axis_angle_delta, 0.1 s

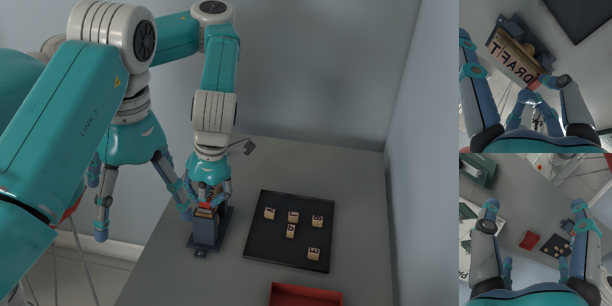R 349 66 323, 0 0 -100, 0 100 0, 126, tips 0 -73 123, 72 0 123, 0 72 123, -72 0 123. L 314 302 115, -12 3 -99, 97 21 -11, 18, tips 0 15 123, 99 0 106, 0 -16 123, 17 0 87. Camera 644 -274 704, -35 73 -58, 90 44 0

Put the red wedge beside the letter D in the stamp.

right position: 0.0 0.0 0.0
left position: 0.0 0.0 -0.3; rotation: 0.26 -0.97 0.00 2.5; gripper: 0.3; thumb: 0.0 -0.6 -0.3; index: -0.1 0.0 -0.1; middle: 0.0 0.9 -0.4; ring: 0.0 0.0 0.0
